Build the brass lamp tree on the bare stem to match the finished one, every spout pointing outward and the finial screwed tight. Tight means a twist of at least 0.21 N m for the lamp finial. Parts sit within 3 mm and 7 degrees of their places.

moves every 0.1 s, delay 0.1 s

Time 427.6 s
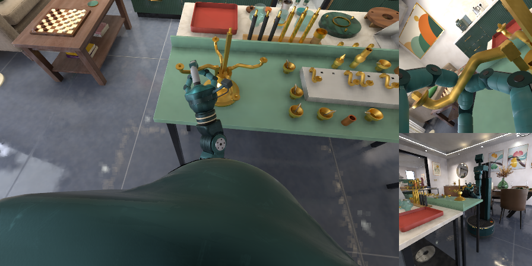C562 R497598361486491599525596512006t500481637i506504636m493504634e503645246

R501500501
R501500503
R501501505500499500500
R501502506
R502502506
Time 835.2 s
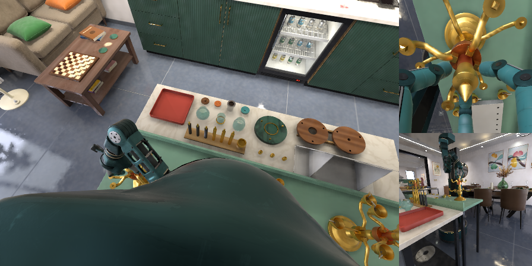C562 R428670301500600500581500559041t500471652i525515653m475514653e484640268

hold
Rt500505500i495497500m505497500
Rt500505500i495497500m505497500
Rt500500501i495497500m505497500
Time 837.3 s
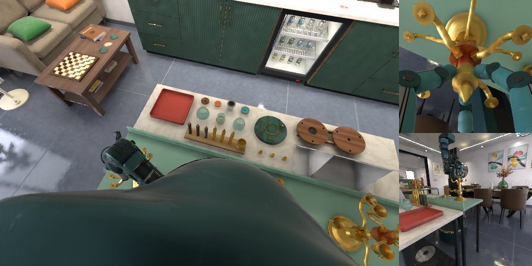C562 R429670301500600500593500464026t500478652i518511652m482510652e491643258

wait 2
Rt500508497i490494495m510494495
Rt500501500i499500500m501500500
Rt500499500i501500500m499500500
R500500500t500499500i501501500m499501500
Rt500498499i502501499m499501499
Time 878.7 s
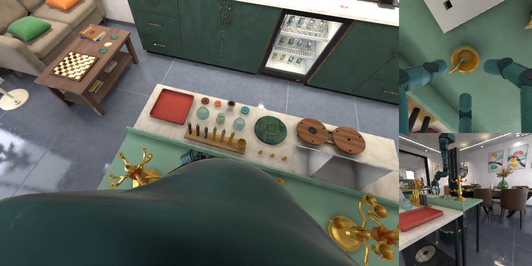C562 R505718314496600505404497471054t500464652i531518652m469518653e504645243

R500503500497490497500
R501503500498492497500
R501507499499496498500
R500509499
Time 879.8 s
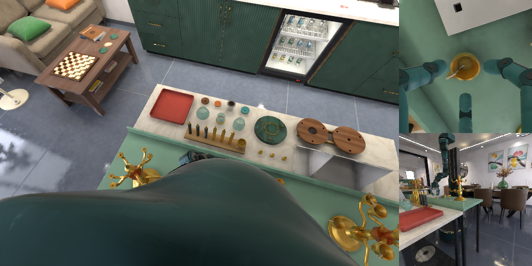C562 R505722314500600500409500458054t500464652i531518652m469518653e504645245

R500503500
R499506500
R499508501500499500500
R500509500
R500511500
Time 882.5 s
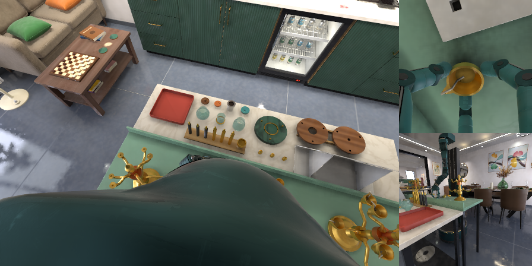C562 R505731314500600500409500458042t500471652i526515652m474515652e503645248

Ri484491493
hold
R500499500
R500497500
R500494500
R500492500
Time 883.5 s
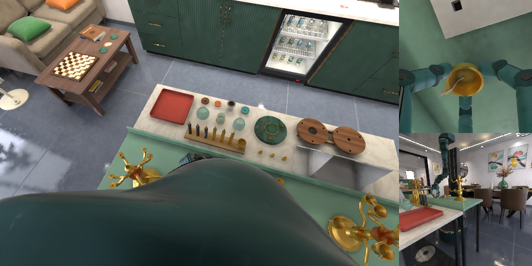C562 R505727314500600501409500458040t500472652i525514652m475514652e503645247

R499494500
hold
hold
hold
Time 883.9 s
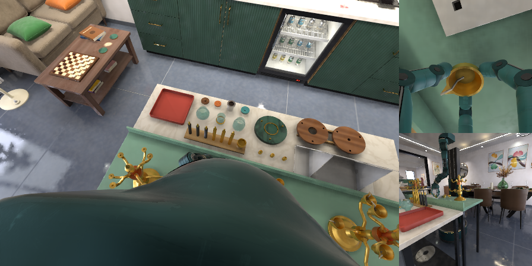C562 R505725314500600500409500458040t500472652i525514652m475514652e503645246

R501494500
R500487500
R497481502498498499500
R493478505497496497500
R487473509497494497500i484492494m517491493
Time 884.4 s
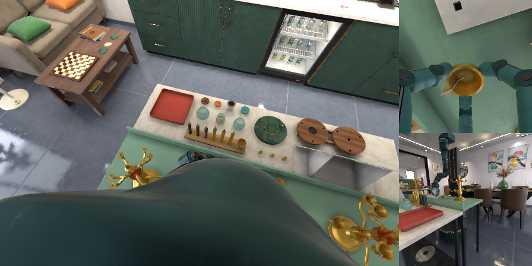C562 R504721314501600499410500457040t500472652i525514652m475514652e504645245

R482470512497493498500i484492494m517491493
R477468515498492499500i484492493m517491493
R474467516499491500500i484492493m517491493
R472467515500491501500i484492493m517491493
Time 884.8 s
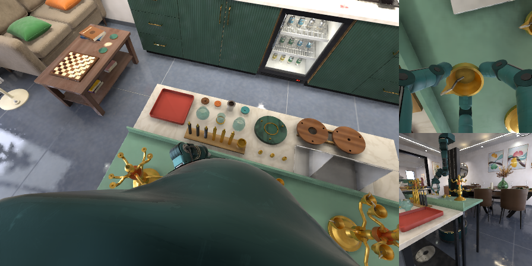C562 R498709318504600496414502448040t500472652i525514652m475514652e502645250

R470467514500491501500i484493493m517491493
R468467513501490501500i484493493m517491493
R467469512501490502500i484493493m517491493
R466470511501489502500i484493494m517491493
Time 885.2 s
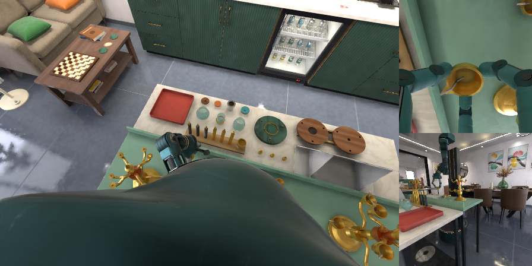C562 R485696324504600497422502437040t500472652i525514652m475514652e499644256

R465470510501489502500i484493494m517491493
R465471508501489502500i484493494m517491493
R464471506501489502500i484493493m517491493
R463472505501488502500i484493493m517491493
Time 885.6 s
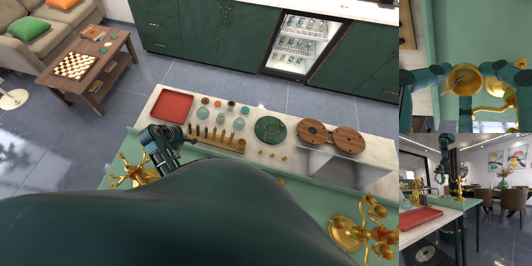C562 R471683328502600499433501426040t500472652i525514652m475514652e493643263

R463474504501488502500i484493493m517491493
R462475502501487502500i484493494m517491493
R461476499501486502500i484493494m517491493
R460477496501486502500i484493494m517491493
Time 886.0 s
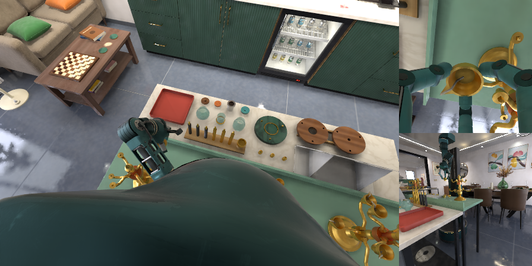C562 R455673330500600501447501415040t500472652i525514652m475514652e486641268

R460478493501485502500i484493494m517491493
R460480491501485502500i484493493m517491493
R460482490500484501500i484493493m517491493
R460486488500484501500i484493494m517491493
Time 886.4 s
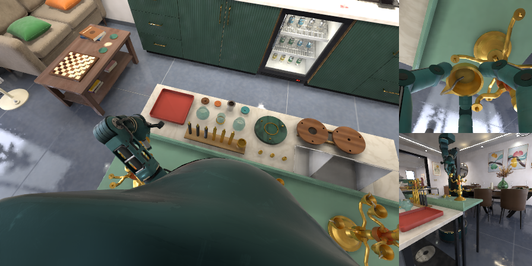C562 R439664328497600502466501406040t500472652i525514652m475514652e478638271

R460489486501484501500i484494494m517491493
R461493484501484501500i484494494m517491493
R462495483500484500500i484494494m517491493
R465501482500484500500i484494494m517491493
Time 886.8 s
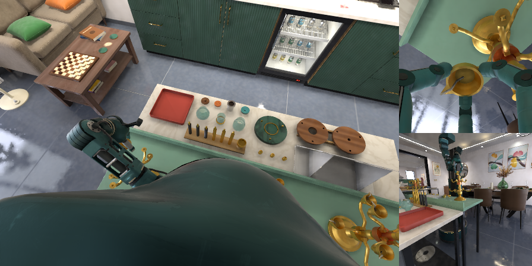C562 R420659321496600502491502400040t500472652i525514652m475514652e468634271

R466505480500484500500i484494494m517491493
R468511478500484500500i484494494m517491493
R469515477500484500500i484494494m517491493
R472521476500484499500i484494494m517491493
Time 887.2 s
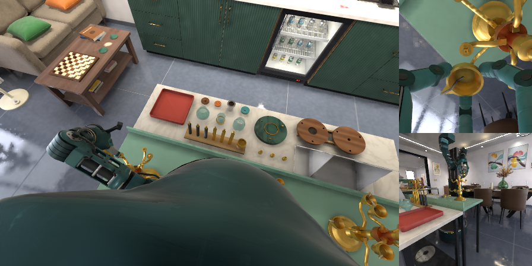C562 R408661314497600502511502401040t500472652i525514652m475514652e464633268

R475527475500484499500i484494494m517491493
R479533476499485499500i484494494m517492493
R483537477499486499500i484494494m517492493
R488536481499488500500i484494494m517492493
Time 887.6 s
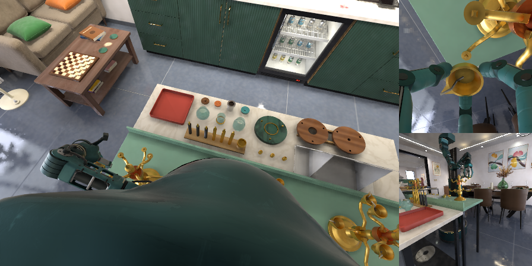C562 R397672304499600501534501406040t500472652i525514652m475514652e463633264

R492534485500489500500t500512495i484494494m517492493
R496530491500491501500i484494494m517492493
R498525495500493501500i484494494m517492493
R499519498i484494494m517491493
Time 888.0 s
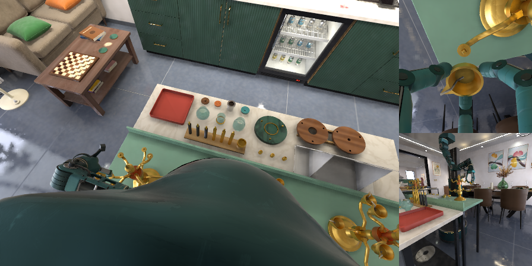C562 R393687298500600500548500412040t500472652i525514652m475514652e464635261

R500513500i484494494m517491493
R500507500i484494494m517492493
Ri484494494m517492493
Ri484494494m517492493
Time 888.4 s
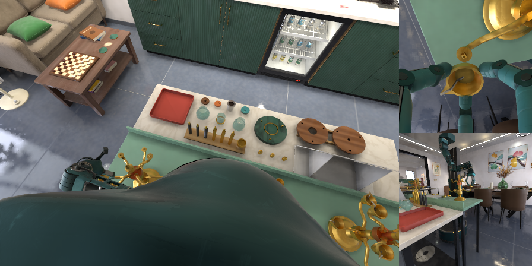C562 R393693297499600500551500414040t500472652i525514652m475514652e465635261

Ri484494494m517492493
Ri484495494m517492493
Ri484495494m517492493
Ri484495494m517492493
Ri483495494m517492493
Ri483495494m517492493
R501499502i483495494m517492493
R502499504500499500500i483495494m517492493
R503500506500499499500i483495494m517492493
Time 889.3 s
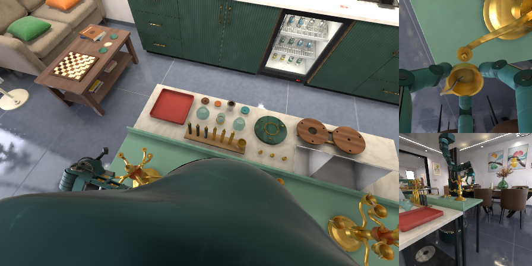C562 R393693297499600500551500414040t500472652i525514652m475514652e465635261

R503501507i483495494m517492493
R503502507i483495494m517492493
R502503506i483495494m517492493
R502503504500500499500i483495494m517492493
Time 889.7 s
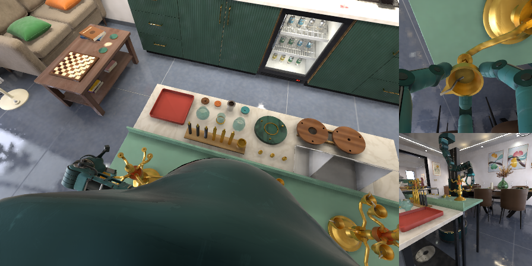C562 R394693300500600500552500414040t500472652i525514652m475514652e465635262

R501501503i483495494m517492493
Ri483495494m517492493
Ri483495494m517491493
Ri483495494m517491493
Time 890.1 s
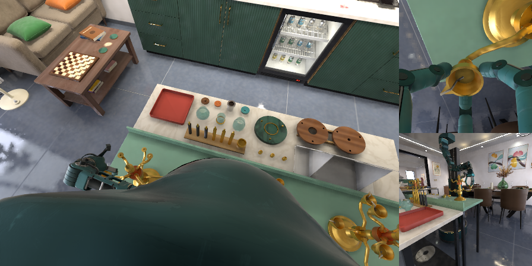C562 R394694301501600500552499414040t500472652i525514652m475514652e465634263

Ri483495494m517491493
Ri483495494m517491493
Ri483495494m517491493
Ri483495494m517491493
R501501500i483495494m517491493
R501502500i483495494m517491493
R501503500i483495494m517491493
R500503500i483495494m517491493
R500502499i483495494m517491493
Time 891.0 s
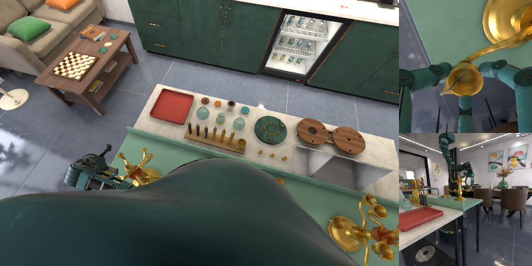C562 R395696301501600500552499414040t500472652i525514652m475514652e465635263

R500502499i483495494m517491493
Rt500511496i483495494m517491493
Ri483496494m517491493
Ri483496494m517491493
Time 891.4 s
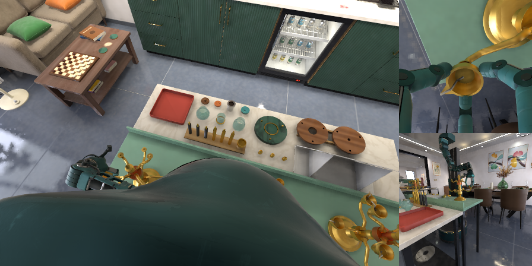C562 R395696301501600500552499414040t500472652i525514652m475514652e465635263

Ri483496494m517491493
Ri483496494m517491493
Ri483496494m517491493
Ri483496494m517491493
Ri483496494m517491493
R500501500i483496494m517491493
R500502500i483496494m517491493
R500502500i483496494m517491493
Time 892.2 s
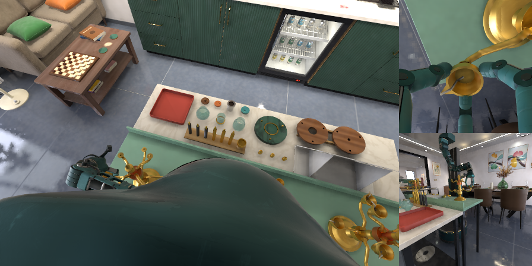C562 R395697301501600500552499414040t500472652i525514652m475514652e465635263

R500502500i483496494m518491493
R500502500i483496494m518491493
R500502500i483496494m518491493
Ri483496494m518491492
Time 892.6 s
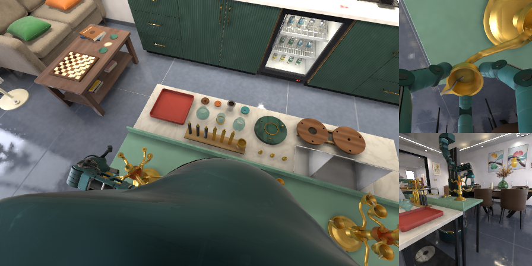C562 R395698301501600500552499414040t500472652i525514652m475514652e465635263

Ri483496494m517491493
Ri483496494m517491493
Ri483496494
Ri483496494m518491492
Ri483496494m518491492
Ri483496495m517491493
R501501501i483496494m517491493
R501501502500501500500i483496494
R501501502500502500500i483496494m517491493
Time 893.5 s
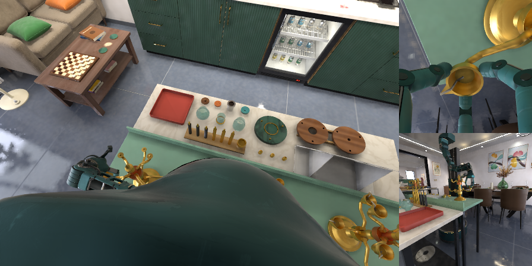C562 R394698301501600500552499414040t500472652i525514652m475514652e465634263

R500501503500502500500i484496494m517492493
R500501503500502500500i484496494m516492493
R500501503500502500500i484496494m516492493
Ri484496494m516492493
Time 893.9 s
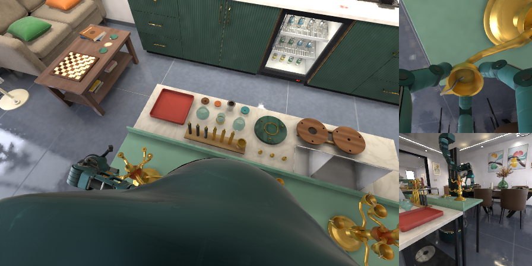C562 R394698302501600500549499413040t500472652i524514652m475514652e464634264

R500501502i484496494m517491493
Ri484497494m517491493
Ri484497494m517491493
Ri484497495m517491494
Ri484497495m517491493
Ri484497495m517491493
R500501502500501500500i484497495m517491493
R500501503i484497495m517491493
R500501504500502500500i484497495m517491493
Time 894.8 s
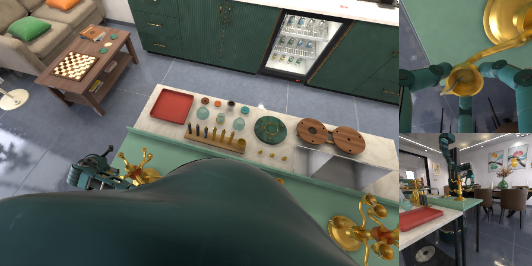C562 R394698302501600499548499412040t500472652i525514652m475514652e464634264

R500501504i484497495m517491493
R500502504501501500500i483497495m517491493
Ri483497494m517491493
Ri483497494m517492493
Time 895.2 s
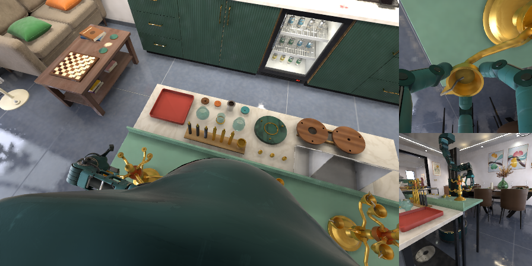C562 R394698303501600499546499411040t500472652i525514652m475514652e463634264

Ri483497494m517492493
Ri483497494m517492493
Ri483497494m517492493
Ri483497495m517492493
R500502502i483497495m517492493
R499502501500499500500i483497494m517492493
R500502500500498500500i483497494m517492493
R500502500i483497494m517492493
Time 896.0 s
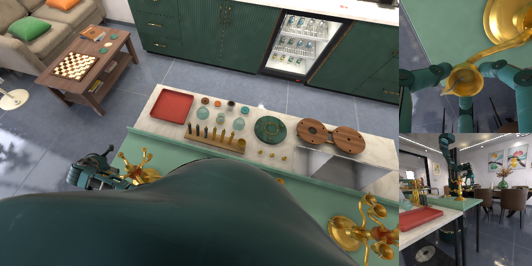C562 R394698303501600499547499412040t500472652i525514652m475514652e463634264

R500502499500498500500i483497495m517492493
R500502499i484497495m517492493
R500501499500498500500i484497495m517492493
R501501498t499510496i483497495m517491493
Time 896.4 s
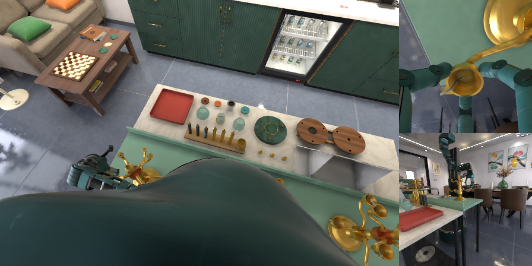C562 R394698302501600499549499413040t500472652i525514652m475514652e464634264

Ri483498495m518491493
Ri484498494m518491492
Ri484498494m518491492
Ri484498495m518491493
Ri484498495m517491493
Ri484498495m517491493
Ri484498495m517491493
R500500500i484498495m517491493
R500499500i484498495m517491493
Ri484498495m518491493
R500498500i484498495m518491492
Ri484498495m518491492
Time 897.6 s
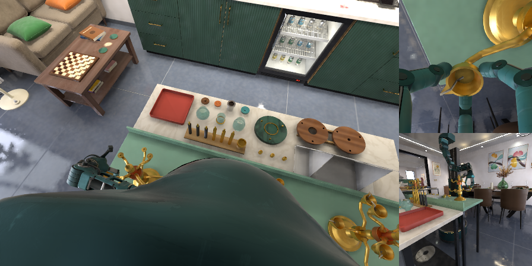C562 R395698301501600499550499413040t500472652i525514652m475514652e464634263

Ri484498495m518491492
Ri484498495m518491492
Ri484498495m518491492
Ri484498495m518491492
Ri484498495m518491492
Rt500508497i488497496m514493494
R500500501t500503499i496499499m505498499
R500501501t500499500i501500500m499500500
Rt500499500i501501500
R500501500t500498500i501501500m499501500
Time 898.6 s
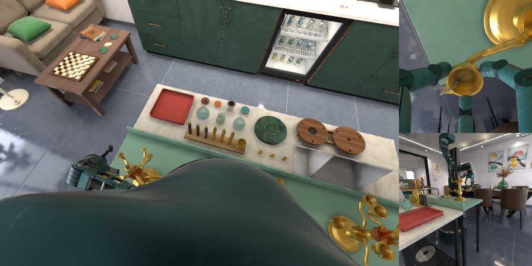C562 R394698302501600499550499413044t500470652i526515652m473516652e464634263

Rt500498500i502501500m499501500
Rt500496500i503502500m497502500
Rt500497500
Ri502501500
Rt500499500i502501500
Rt500499500m499501500
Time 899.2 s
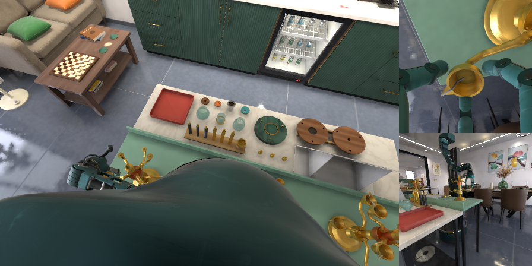C562 R394698302501600499550499413052t500466652i530517652m470517652e464634263

R501499500
R501494500t500499500
R500488500
R500484500
R500482500501499500500
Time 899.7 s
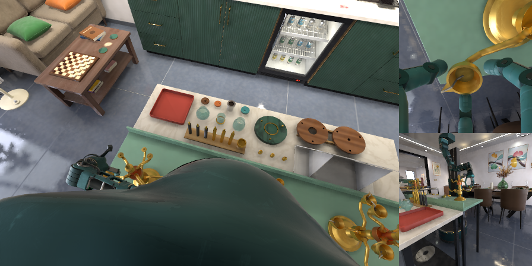C562 R395696302501600499550499413054t500465652i531518652m469518652e465634263

R502479499503499500500
R503476497505498500500
R505471494507498501500
R507466490508498501500
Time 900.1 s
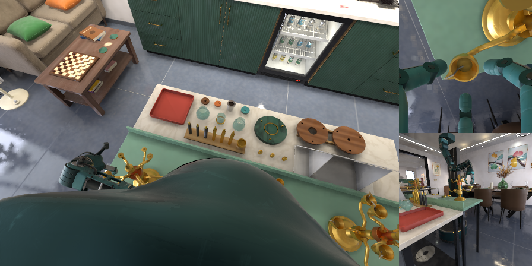C562 R395687301500600503551503414054t500465652i531518652m469518652e466635262

R512461486508498502500
R517460481508499502500
R524464475506500503500
R531470470504500503500
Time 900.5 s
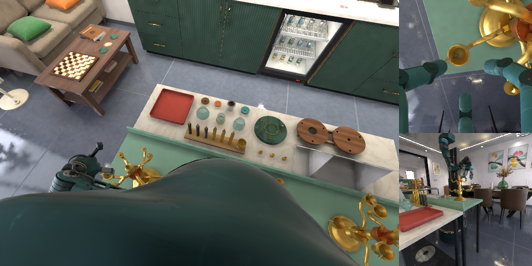C562 R400672296497599515553514416054t500465652i531518652m469518652e471638257

R537481466501501502500
R540491464499501502500
R542501466498501501500
R543508468497500500500
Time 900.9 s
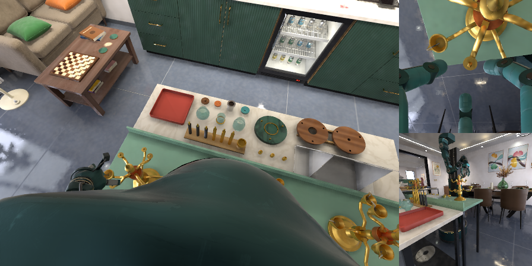C562 R414663283492598518552520417054t500465652i531518652m469518652e484643251

R542514469496500498500
R542518470496500498500
R543521474496500497500
R545523477495500496500
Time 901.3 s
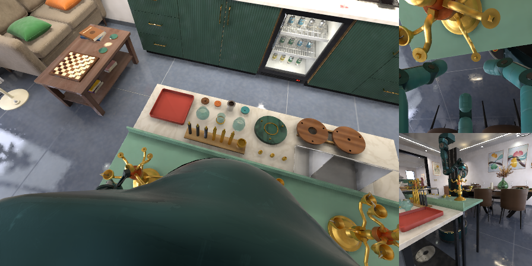C562 R431668270492599514552516416054t500465652i531518652m469518652e502645248

R545525481495500495500
R544527484496501495500
R542530488497502495500
R540532492497503495500
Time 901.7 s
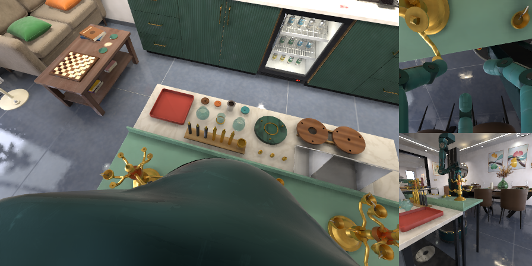C562 R450678261498600509552508415054t500465652i531518652m469518652e521643251

R540534494497504495500
R539535496498506495500
R538537498498507496500
R536538500498508497500
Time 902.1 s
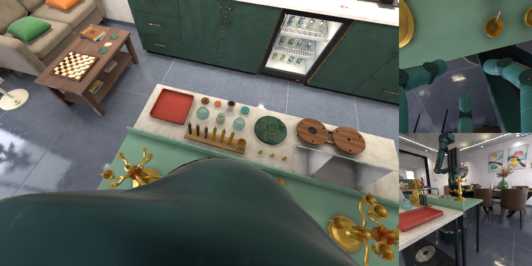C562 R468693259506600505546502411054t500465652i531518652m469518652e537637259

R533539502499509499500
R531540505499510501500
R526537506499511503500
R521531506499511504500
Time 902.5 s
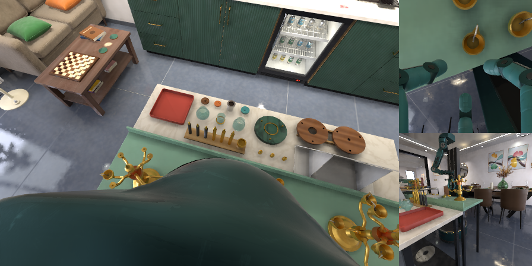C562 R480708259508600503536500407054t500465652i531518652m469518652e543634262

R514524504499509505500
R507518502498507505500
R503514500499504504500
R501512500
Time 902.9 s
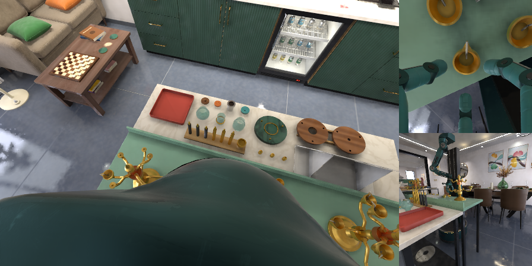C562 R487719261501600500523500403054t500465652i531518652m469518652e545632264

R500507500
hold
R500500499
hold
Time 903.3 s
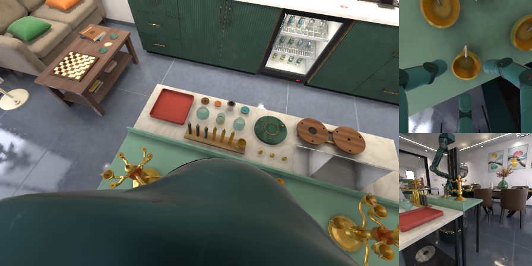C562 R487722261500600500522500402054t500465652i531518652m469518652e545632265

R500500500
hold
hold
hold
